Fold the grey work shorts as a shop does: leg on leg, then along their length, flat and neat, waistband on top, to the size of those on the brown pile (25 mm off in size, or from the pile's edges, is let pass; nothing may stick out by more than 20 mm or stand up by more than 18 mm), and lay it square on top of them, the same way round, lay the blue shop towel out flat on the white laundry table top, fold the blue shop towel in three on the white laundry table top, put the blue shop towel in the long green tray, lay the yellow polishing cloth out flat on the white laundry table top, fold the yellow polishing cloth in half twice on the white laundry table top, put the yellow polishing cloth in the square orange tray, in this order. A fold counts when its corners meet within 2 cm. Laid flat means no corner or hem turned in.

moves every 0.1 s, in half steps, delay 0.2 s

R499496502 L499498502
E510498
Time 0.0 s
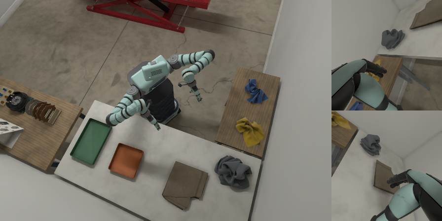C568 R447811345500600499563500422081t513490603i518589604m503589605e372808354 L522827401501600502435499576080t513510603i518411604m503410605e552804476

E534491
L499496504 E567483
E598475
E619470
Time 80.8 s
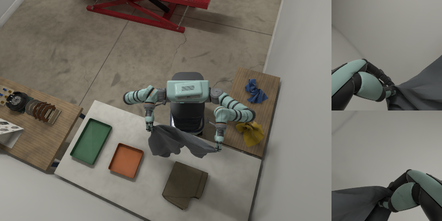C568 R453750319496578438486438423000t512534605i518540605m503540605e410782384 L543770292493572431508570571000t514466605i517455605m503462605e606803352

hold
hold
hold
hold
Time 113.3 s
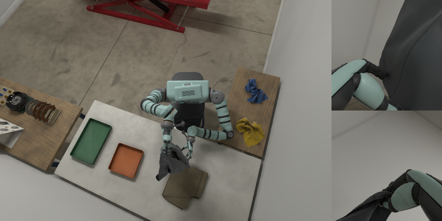C568 R477732285488553416493415448000t512534605i518540605m503540605e441778368 L495853296430529435450544575072t513504604i517421607m503417605e585873338

hold
hold
hold
L502498502
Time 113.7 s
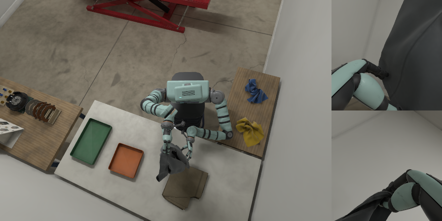C568 R477732285488553416493415448000t512534605i518540605m503540605e441778368 L494853296430529435450544574072t513504604i517421607m503417605e585873338

hold
L502496502
hold
hold
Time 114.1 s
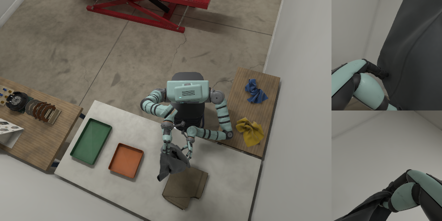C568 R477732285488553416493415448000t512534605i518540605m503540605e441778368 L495853296430529435450544574072t513504604i517421607m503417605e585873338

hold
hold
hold
hold
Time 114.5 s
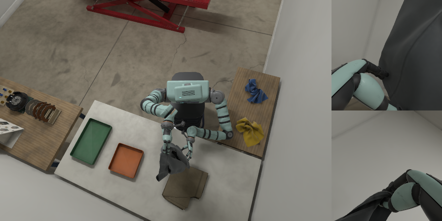C568 R477732285488553416493415448000t512534605i518540605m503540605e441778368 L495853296430529435450544574072t513504604i517421607m503417605e585873338

hold
hold
hold
hold
hold
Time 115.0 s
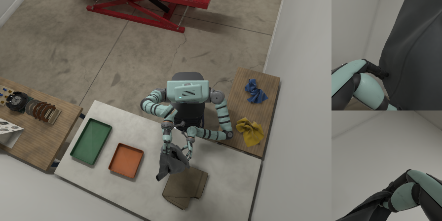C568 R477732285488553416493415448000t512534605i518540605m503540605e441778368 L495853296430529435450544574072t513504604i517421607m503417605e585873338

hold
hold
hold
hold
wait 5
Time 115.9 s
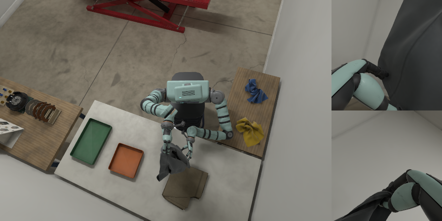C568 R477732285488553416493415448000t512534605i518540605m503540605e441778368 L495853296430529435450544574072t513504604i517421607m503417605e585873338

hold
hold
hold
R502496506 L498496502t500497500i501495498m500503500e498510504
R504496508 L498496500t500495500i501497498m500505500
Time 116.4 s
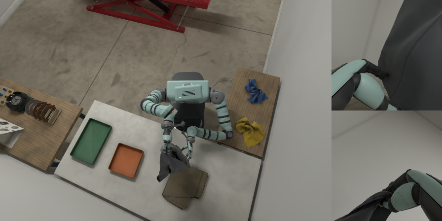C568 R477732285488553416493415448000t512534605i518540605m503540605e441778368 L495853296430529435450544574072t513504604i517421607m503417605e585873338

R505496510 L498496500t500495500i500497498m500505500e494514506
R505498510 L496494502t500495500i500497498m500505500
R506498508 Lt500495500i500497498m500505500e494514506
R504496508 L498494500t500495500i500497498m500505500
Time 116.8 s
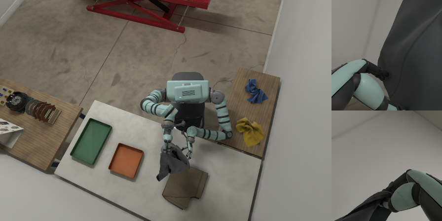C568 R477732285488553416493415448000t512534605i518540605m503540605e441778369 L494853295430529435450544574065t513499605i518421607m503422605e584876339

R504496508 L496496500t500496500i500492498m500505500e494514506
R504496508 L496496500t500496500m500505500
R504496506 L498496500t500496500m500505500e494514506
R504496506 L498494500t500496500m500505500
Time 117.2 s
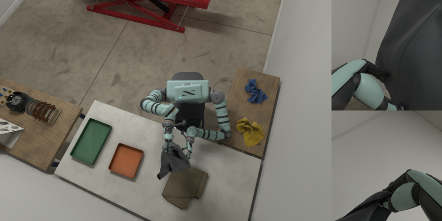C568 R478733286488553416493415448000t512534605i518540605m503540605e441777369 L493852295430529435450544574057t513494605i517420607m503428605e582879340

R500496504 L500498502500500500500t500496500m500505500
Lt500496500m500505500
Lm500505500
L502496502t500497500m500505500
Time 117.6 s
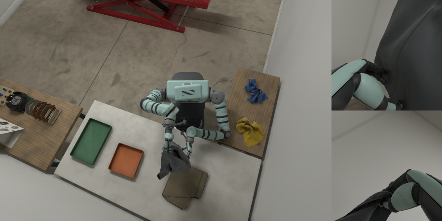C568 R478732287488553416493415448000t512534605i518540605m503540605e441777369 L493852294430529435450545574053t513489605i517413605m503434605e581879340

Lt500497500m500505500
Lt500497500m500505500
R504496502 Lt500497500m500505500e504490496
Lt500497500m500505500e506482492
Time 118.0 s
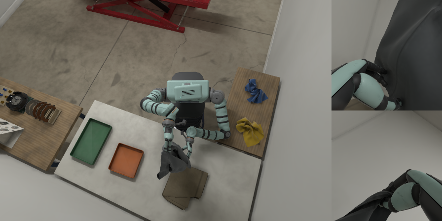C568 R478732287488553416493415448000t512534605i518540605m503540605e441777369 L494851294430529435449545574047t513486605i517413605m504440605e582879340

Lt500497500m500505500e506480492
Lt500497500m500505500
Lt500497500m500505500
Lt500497500m500505500
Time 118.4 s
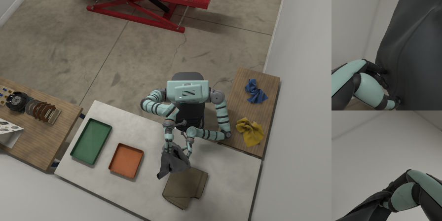C568 R479732286488553416493415448000t512534605i518540605m503540605e442777369 L494852294430529435449544574040t513483605i517413605m504446605e582877339

Lt499497500m500505500
Lt499497500m500505500
Lt500496500m500505500
Lt500496500m500506500
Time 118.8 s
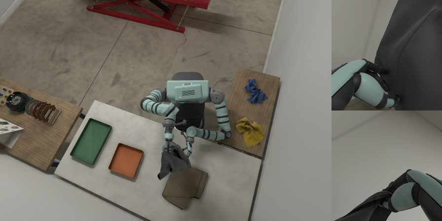C568 R479732287488553416493415448000t512534605i518540605m503540605e442777369 L494851294430529435449544574034t513479605i517413605m504452605e582877339

R499488510e502492502 L500486506t500496500m500506500e487526517
R501470514498500500500e503472514 L500470506498500500500t500497500m500505500e463556548
R501452516e507454522 L500454508t500496500e448554573
R499490510500500500500e504504494 L502494496t500496500
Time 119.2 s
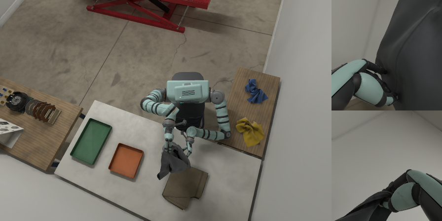C568 R479732287488553416493415448000t512534605i518540605m503540605e442776370 L494850294430529435450544574026t513475605i517413605m504459606e581879341

R500472528 Lt500496500
Lt500496500
Lt500495500
Lt500495500
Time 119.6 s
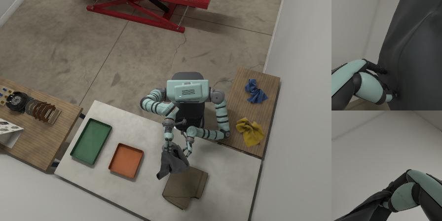C568 R479731287488553416493415448000t512534605i518540605m503540605e442775370 L494849294430528435450545574020t513470605i517413605m504462606e581879341

Lt500495500
Lt500494499m500501499
Lt499493499
Lt500492497i500504501m500504498
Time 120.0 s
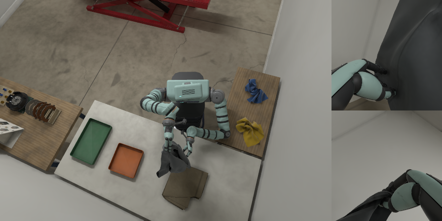C568 R479731287488553416493415448000t512534605i518540605m503540605e441776370 L494849295430528435450545574016t513466605i517413605m503461606e581879341

Lt502480491i500514503m501508496
Lt504471483i500522503m502512493
Lt503475483i500521501m502510493
Lt502487490i500514500m501505496
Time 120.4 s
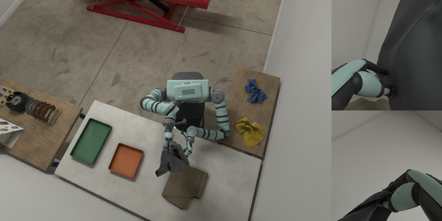C568 R479731287488553416493415448000t512534605i518540605m503540605e441775370 L494849295430528435449545574002t514456602i517418606m503464605e581879341

Lt500496497m500501499
Lt497521512i500487497m498490506
Lt497520512
Li500490498m499492505
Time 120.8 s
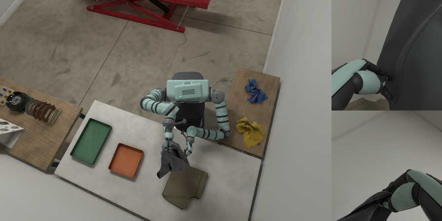C568 R479731287488553416493415448000t512534605i518540605m503540605e441776370 L494849295430528435449545574000t516439593i518433608m505472599e581879341

Li500501499
hold
Li500504500
Li500505500
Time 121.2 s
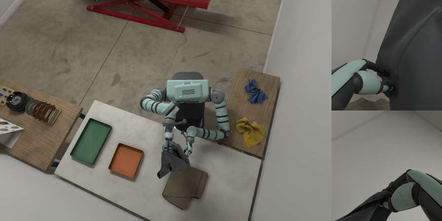C568 R479731287488553416493415448000t512534605i518540605m503540605e441776370 L494849295430528435449545574001t514457604i518423605m504464604e581879341

Li500505500
Li500505500
Li500505500
Li500505500
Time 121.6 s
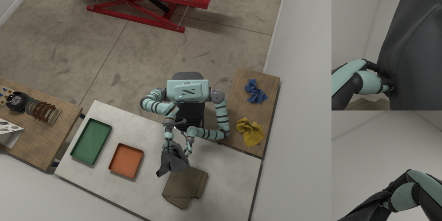C568 R479731287488553416493415448000t512534605i518540605m503540605e441776370 L494849295430528435449545574000t514457604i518429605m504464605e581879341

Li500505500
Li500505500
Li500505500
Li500505500
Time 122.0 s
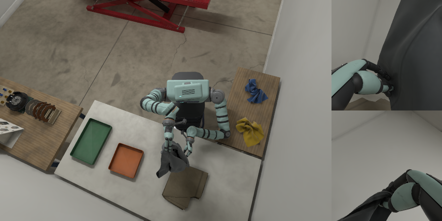C568 R479731287488553416493415448000t512534605i518540605m503540605e441776370 L494849295430528435449545574000t514457604i518435605m504464605e581879341

Li500505500
Li500505500
Li500505500
Li500505500
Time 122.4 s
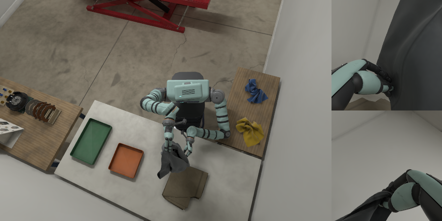C568 R479731287488553416493415448000t512534605i518540605m503540605e441776370 L494849295430528435449545574000t514457604i518441605m504464605e581879341

Li500505500
Li500505500
Li500506500
Li500506500
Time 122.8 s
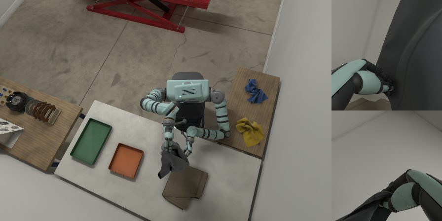C568 R479731287488553416493415448000t512534605i518540605m503540605e441776370 L494849295430528435449545574000t514457604i518447606m504464605e581879341

Li500507499
Li500509499
Li500509499
Li500510498
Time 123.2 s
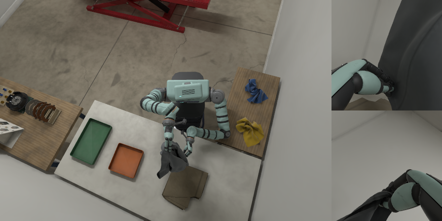C568 R479731287488553416493415448000t512534605i518540605m503540605e441776370 L494849295430528435449545574000t514459604i518451606m504464605e581879341

Lt500492498i499509497m500501500
Lt502479491i497517493m501505497
Lt504467482i496523488m501508495
Lt505465479i495524487m501508494e504490492
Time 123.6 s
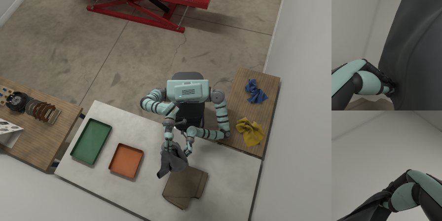C568 R479731287488553416493415448000t512534605i518540605m503540605e441776370 L494849295430528435449545574000t513461605i519455606m504464604e581879341

Li495519489e517458479
Lt507475483e524428471
Lt507477484i497518489e522414473
Le515420479
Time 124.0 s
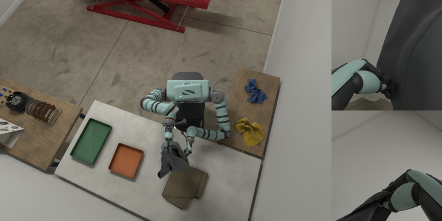C568 R479731287488553416493415448000t512534605i518540605m503540605e442776370 L494849295430528434449545574000t511450601i518462604m504468602e583875339

Le509450488
Lt506478485
hold
hold
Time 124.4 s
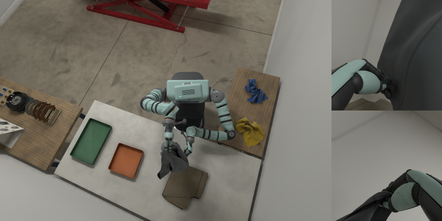C568 R479731287488553416493415448000t512534605i518540605m503540605e442776370 L494849295430528434449545573000t511449600i518463603m504468601e586860334

hold
hold
R500492506 L500494504e500506502
R499482510498500500500e504486506 L500482506e493538518
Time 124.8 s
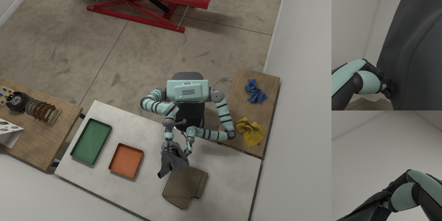C568 R479731287488553416493415448000t512534605i518540605m503540605e442776370 L494849294430528435449545574000t511449600i518463603m504468601e586859334

R501468512e503468516 L500468506498500500500e484556535
R501454514e505454518 L502456506e479546549
R501446514498500500500e511450517 L502448506e473532554
R499442510e519450515 L502442506e465522554
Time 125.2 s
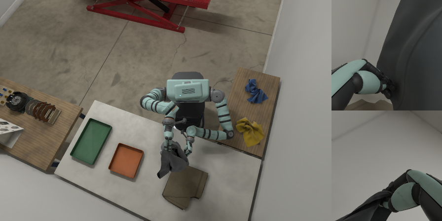C568 R479727288488552415493415449000t512534605i518540605m503540605e442772372 L494845295430529435450545574000t511449600i518463603m504468601e584866338

R500448504e519454511 L500448502e467510548
R500456500e513458509 L500458500e475494543
R500460498e511460509 L500462500e480486541
R500460500e511460509 L500458502e478484539
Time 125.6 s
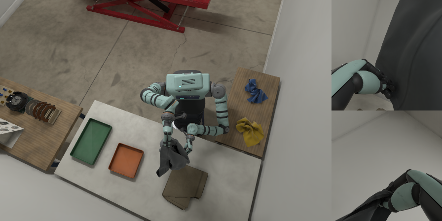C568 R479715290488551415493414449000t512534605i518540605m503540605e445760377 L494833296430528435450546574000t511449600i518463603m504468601e577871349

R500460504e510460507 L502460502e480480537
R500462504e510462505 L502462502e480478535
R500460502e514462505 L500462502e476478535
R500458500e518464505 L500460502e472478536
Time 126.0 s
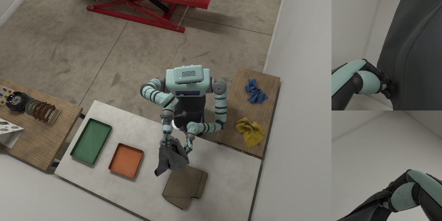C568 R479707289488551415493414449000t512534605i518540605m503540605e447750380 L494825295430528435450546573000t511449600i518463603m504468601e572867358

R500458500i496477487e518462505 L500460500e468478536
R500462502e516464505 L502462502e468476536
R500464502500500500500e516468503 L502464502e468478536
R502466500e516468501 L500466500e462478538
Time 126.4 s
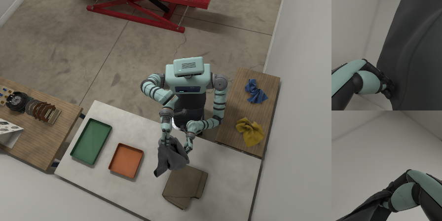C568 R479698289488551415493414449000t512534605i518540605m503540605e450741382 L494816295430528435450546574000t511449600i518463603m504468601e566862366

R500472498e508468500 L500472500e457478542
R500480498500500500500e500470502 L500480502e457482546
R500492500 L500492500e460494536
R500498502 L500498502502498500500
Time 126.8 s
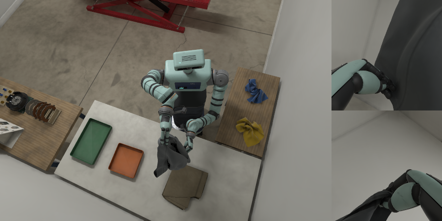C568 R479691288488552415493414449000t512534605i518540605m503540605e452733383 L494809295430528435450546574000t511449600i518463603m504468601e558857375

hold
L502494500500500500500
R502494506500500500500
hold
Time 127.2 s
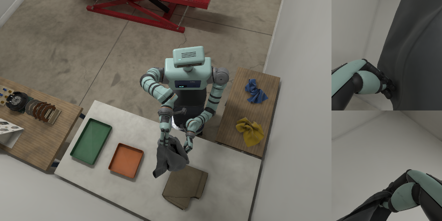C568 R479691287488552415493415448000t512534605i518540605m503540605e451731384 L494809295430529434449545574000t511449600i518463603m504468601e553857380

hold
hold
hold
hold
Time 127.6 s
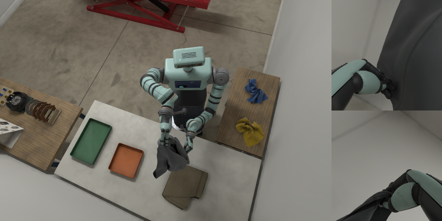C568 R479691287488552416493415448000t512534605i518540605m503540605e451731384 L494809295430529435449545574000t511449600i518463603m504468601e553857380

hold
hold
hold
hold
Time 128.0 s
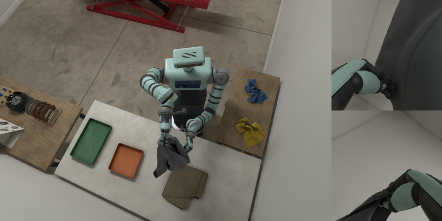C568 R479691287488552416493415448000t512534605i518540605m503540605e451731384 L494809294430529435449545574000t511449600i518463603m504468601e553857380

hold
hold
hold
hold
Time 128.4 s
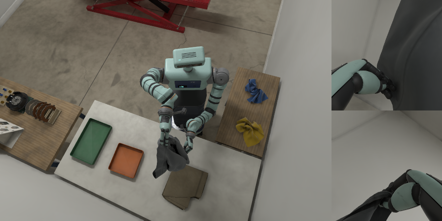C568 R479691287488552416493415448000t512534605i518540605m503540605e451731384 L494809295430529435449545574000t511449600i518463603m504468601e553857380

hold
hold
hold
hold
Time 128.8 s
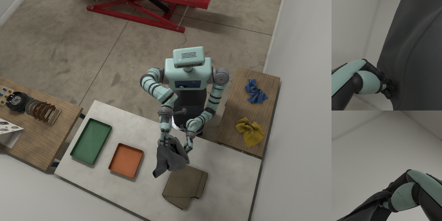C568 R479691287488552416493415448000t512534605i518540605m503540605e451731384 L494809294430529435449545574000t511449600i518463603m504468601e553857380

hold
hold
hold
hold
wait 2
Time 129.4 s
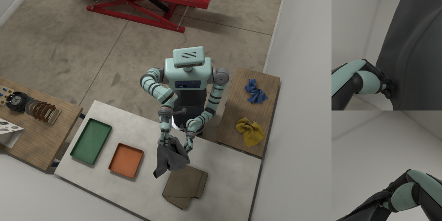C568 R479691287488552416493415448000t512534605i518540605m503540605e451731384 L494809294430529435449545574000t511449600i518463603m504468601e553857380

hold
hold
hold
hold
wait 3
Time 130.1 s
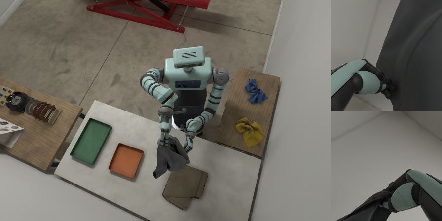C568 R479691287488552416493415448000t512534605i518540605m503540605e451731384 L494809294430529435449545574000t511449600i518463603m504468601e553857380

hold
hold
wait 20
L504496506
L517488519t505485491i498512494m500499500e522502495
